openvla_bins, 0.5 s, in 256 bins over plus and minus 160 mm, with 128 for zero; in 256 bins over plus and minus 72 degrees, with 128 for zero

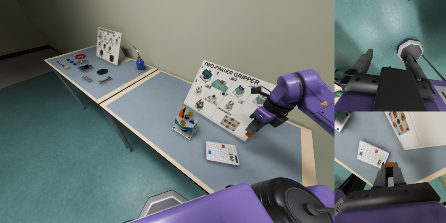R 351 72 458, 0 67 74, 92 -29 26, 19. L -554 89 299, 0 67 74, 97 -19 17, 94. Base. Head -15 48. Camera 1357, 0 -67 -74

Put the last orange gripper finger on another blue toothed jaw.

62 99 143 128 114 113 1 128 128 128 128 128 128 255 128 128 128 128 128
